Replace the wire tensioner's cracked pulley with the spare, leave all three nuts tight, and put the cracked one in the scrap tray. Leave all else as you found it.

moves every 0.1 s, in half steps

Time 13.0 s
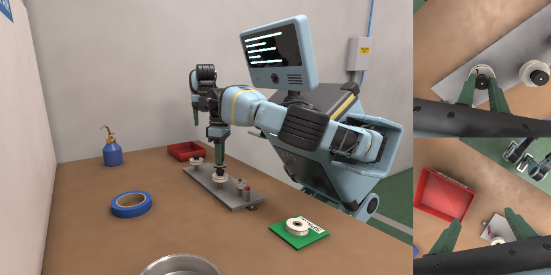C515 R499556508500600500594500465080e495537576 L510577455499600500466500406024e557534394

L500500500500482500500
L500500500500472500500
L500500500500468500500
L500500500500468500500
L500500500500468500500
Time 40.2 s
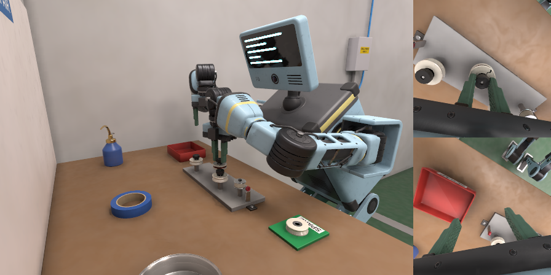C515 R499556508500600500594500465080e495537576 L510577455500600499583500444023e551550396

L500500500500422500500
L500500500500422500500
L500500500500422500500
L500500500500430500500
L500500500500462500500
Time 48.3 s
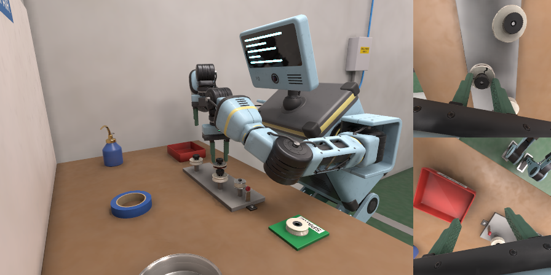C515 R499556508500600500594500465080e495537576 L510577455500600501401500483029e550556398

hold
L500500500500500500496
hold
L500500500500500500496
hold
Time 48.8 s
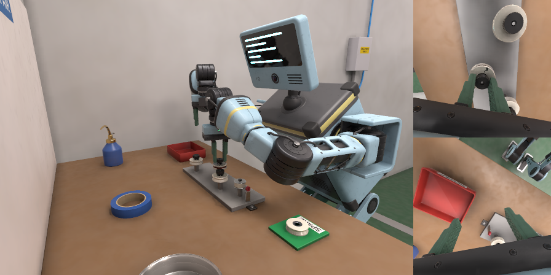C515 R499556508500600500594500465080e495537576 L510577455500600501401500483024e550556398

L500500500500500500496
hold
L500500500500500500496
L498500501500500500505
hold
hold
L500500500
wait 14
L500500500500484500500
L500500500500454500500
L500500500500430500500
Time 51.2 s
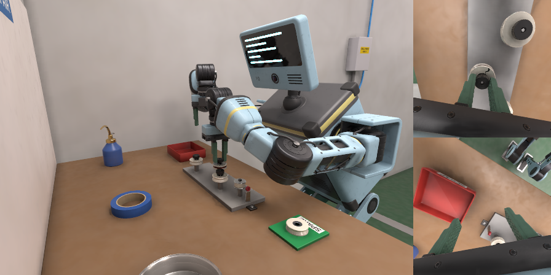C515 R499556508500600500594500465080e495537576 L510577455500600501405500467023e550556398

L500500500500422500500
L500500500500422500500
L500500500500424500500
L500500500500422500500
L500500500500422500500
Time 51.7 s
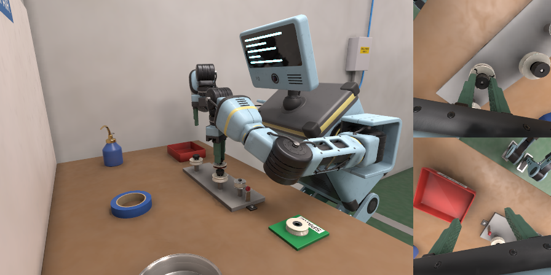C515 R499556508500600500594500465080e495537576 L510577455499600500460500409023e550556398

L500500500500422500500
L500500500500422500500
L500500500500422500500
L500500500500422500500
L500500500500422500500
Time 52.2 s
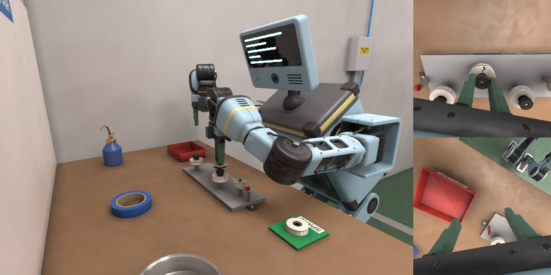C515 R499556508500600500594500465080e495537576 L510577455499600500533500406023e550556398

L500500500500424500500
L500500500500422500500
L500500500500422500500
L500500500500422500500
L500500500500422500500
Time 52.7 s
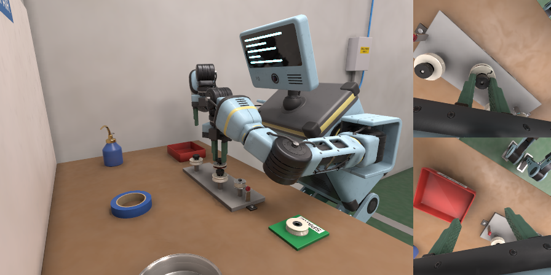C515 R499556508500600500594500465080e495537576 L510577455500600499588500453023e550556398

L500500500500422500500
L500500500500422500500
L500500500500422500500
L500500500500438500500
L500500500500468500500
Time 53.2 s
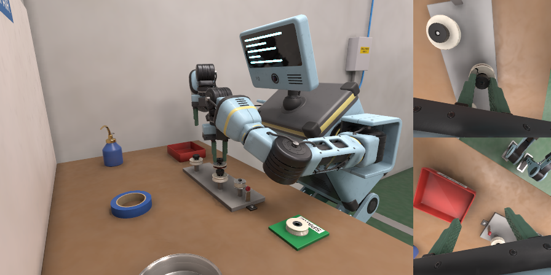C515 R499556508500600500594500465080e495537576 L510577455500600499599500516023e550556398

hold
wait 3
L500498500
Le504488495
L500500500e500500500
hold
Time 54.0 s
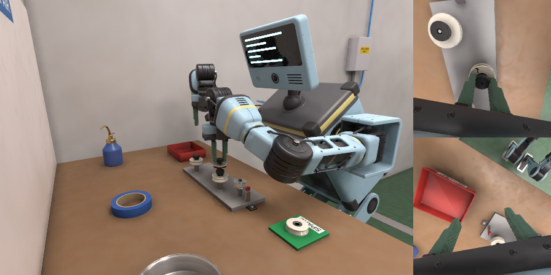C515 R499556508500600500594500465080e495537576 L510577455500600499599500517023e550555398

hold
hold
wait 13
L500500500500500500515
L500500500500500500514
hold
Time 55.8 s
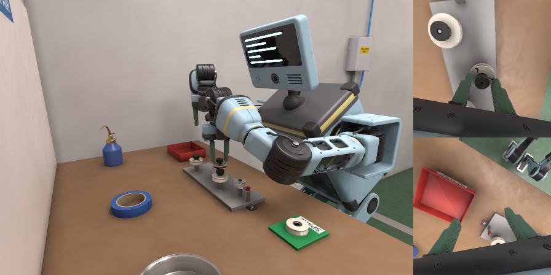C515 R499556508500600500594500465080e495537576 L510577455500600499599500517037e550556398

hold
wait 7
L500500500500508500500
L500500500500530500500
L500500500500552500500
L500500500500560500500
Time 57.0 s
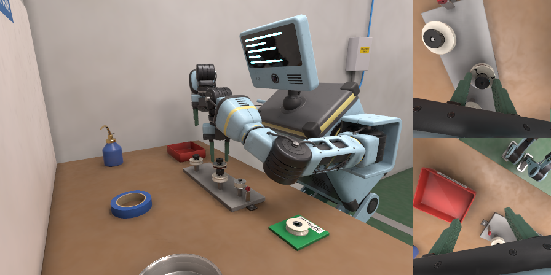C515 R499556508500600500594500465080e495537576 L510577455500600499600500495037e550556398

L500500500500560500500
L500500500500560500500
L500500500500560500500
L500500500500560500500
L500500500500560500500
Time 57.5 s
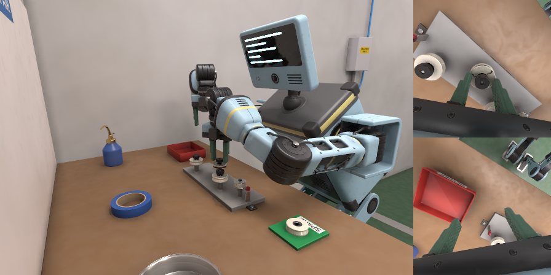C515 R499556508500600500594500465080e495537576 L510577455500600499584500446037e550556398

L499500498500560500500
L499500498500560500500
L500500500500560500500
L500500500500560500500
L500500500500560500500
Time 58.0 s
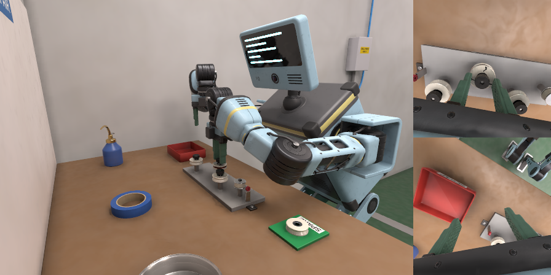C515 R499556508500600500594500465080e495537576 L510577455499600500535500406037e550556398

L500500500500560500500
L500500500500560500500
L500500500500560500500
L500500500498560501500
L500500500498562501500
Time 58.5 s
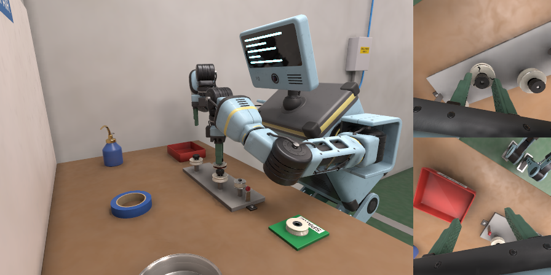C515 R499556508500600500594500465080e495537576 L510577455499600500478500402037e550556398

L500500500499560498500
L500500500499560498500
L500500500500560500500
L500500500500560500500
L500500500500560500500
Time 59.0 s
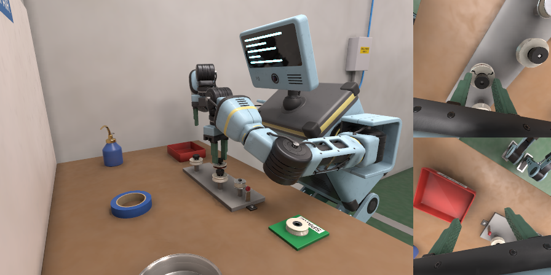C515 R499556508500600500594500465080e495537576 L510577455500600500428500430037e550556398

L500500500500560500500
L500500500500560500500
L500500500500560500500
L500500500500554500500
L500500500500530500500
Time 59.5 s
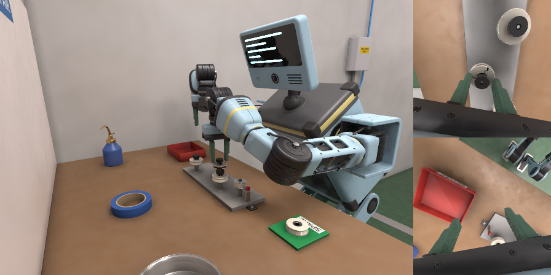C515 R499556508500600500594500465080e495537576 L510577455500600500402500479037e550556398

hold
L500500500500500500500
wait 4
L500500500500500500496
hold
L500500500500500500496
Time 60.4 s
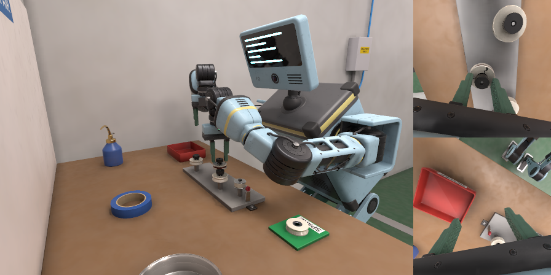C515 R499556508500600500594500465080e495537576 L510577455500600500401500483033e550556398

hold
L500500500500500500496
hold
L500500500500500500496
hold
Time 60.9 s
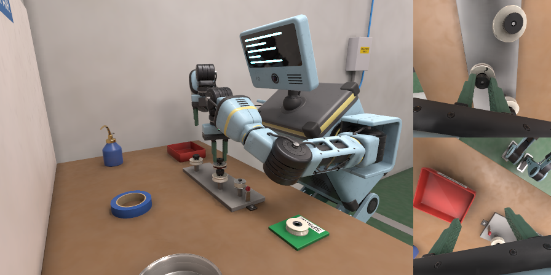C515 R499556508500600500594500465080e495537576 L510577455500600500401500483024e550556398

L500500500500500500496
hold
L500500500500500500496
L500500500500500500505
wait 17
L500500500500492500500
L500500500500470500500
L500500500500448500500
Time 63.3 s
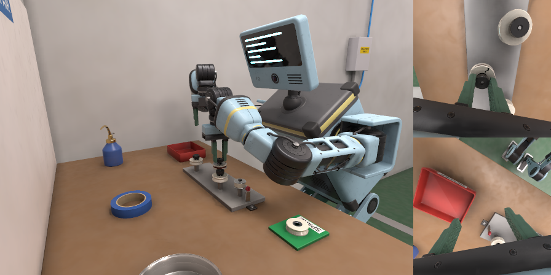C515 R499556508500600500594500465080e495537576 L510577455500600500405500468023e550556398

L500500500500440500500
L500500500500440500500
L500500500500440500500
L500500500500440500500
L500500500500440500500
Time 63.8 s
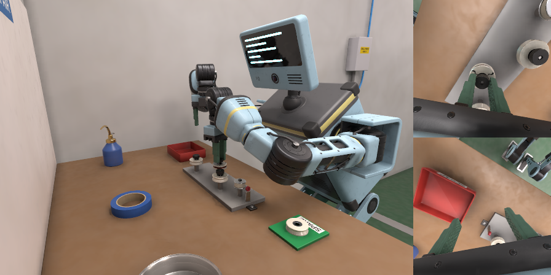C515 R499556508500600500594500465080e495537576 L510577455500600500439500421023e550556398

L500500500500438500500
L500500500500448500500
L500500500500472500500
hold
L500500500500498500500
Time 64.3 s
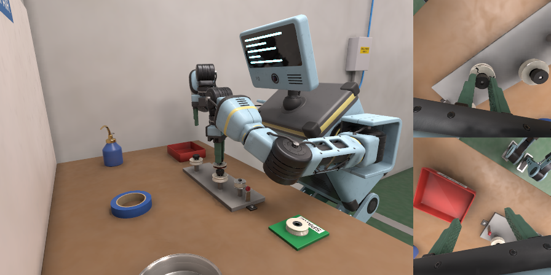C515 R499556508500600500594500465080e495537576 L510577455499600500465500406023e550556398

hold
hold
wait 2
L500498500e502492496
hold
L500496500e503488498
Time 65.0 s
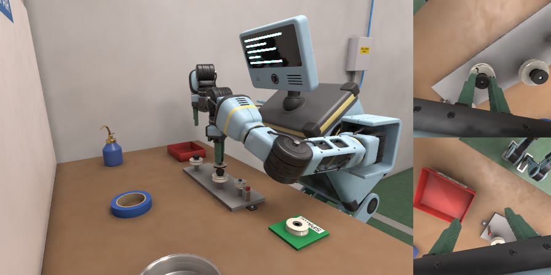C515 R499556508500600500594500465080e495537576 L510577455500600500466500406023e550555398

hold
L500500500
hold
hold
hold
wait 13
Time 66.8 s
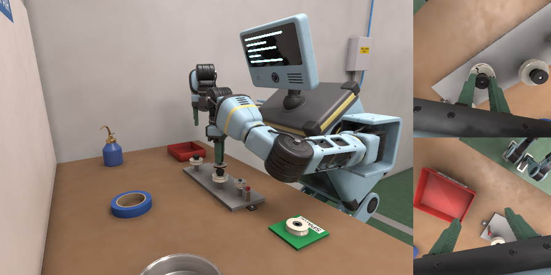C515 R499556508500600500594500465080e495537576 L510577455500600500466500406023e550554397

L500500500500500500514
hold
hold
hold
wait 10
L500500500500500500496
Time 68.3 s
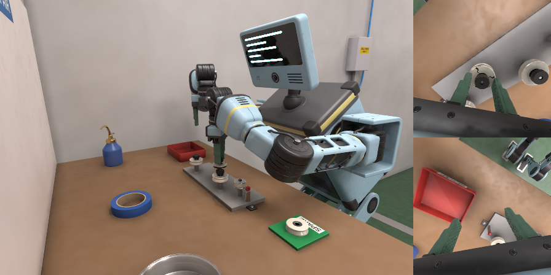C515 R499556508500600500594500465080e495537576 L510577455500600500466500406037e550554397

hold
L500500500500500500496
L500500500500500500496
hold
L500500500500500500496
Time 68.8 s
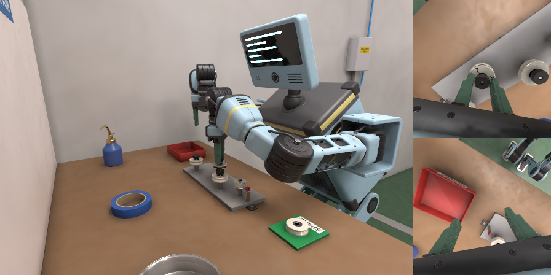C515 R499556508500600500594500465080e495537576 L510577455500600500466500406025e550554397

hold
L500500500500500500496
hold
L500500500500500500496
hold
L500500500500500500496
L500500500500500500505
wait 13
L500500500500496500500
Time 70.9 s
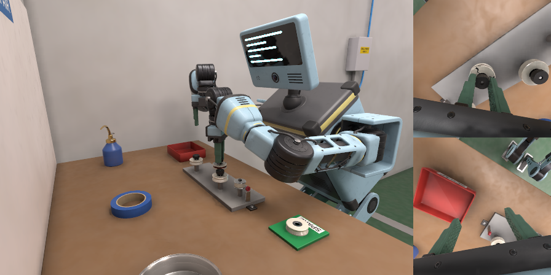C515 R499556508500600500594500465080e495537576 L510577455500600500466500406023e550554397

L500500500500484500500
L500500500500474500500
L500500500500470500500
L500500500500470500500
L500500500500470500500
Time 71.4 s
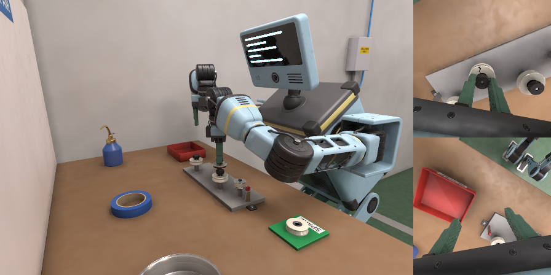C515 R499556508500600500594500465080e495537576 L510577455500600500491500400023e550554397

L500500500500470500500
L500500500500470500500
L500500500500470500500
L500500500500470500500
L500500500500470500500
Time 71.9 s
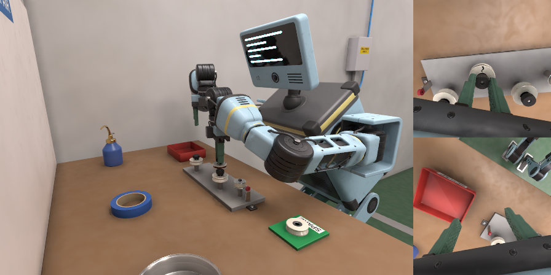C515 R499556508500600500594500465080e495537576 L510577455500600500520500402023e550554397

L500500500500470500500
L500500500500470500500
L500500500500470500500
L500500500500470500500
L500500500500470500500
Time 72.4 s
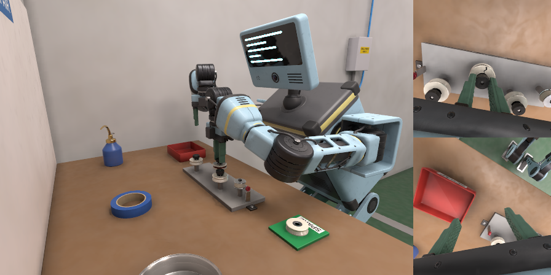C515 R499556508500600500594500465080e495537576 L510577455500600500547500412023e550554397

L500500500500470500500
L500500500500470500500
L500500500500474500500
L500500500500486500500
hold
